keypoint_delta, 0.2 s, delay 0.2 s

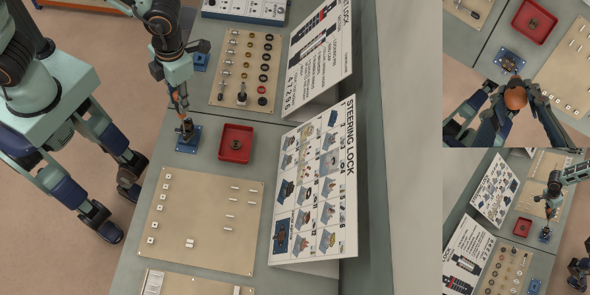R -112 723 542, 0 100 0, 61 0 -79, 31. Base. Camera 1768, 0 87 49, 100 0 0

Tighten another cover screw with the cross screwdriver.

R500495500507499494490499505 B500500500
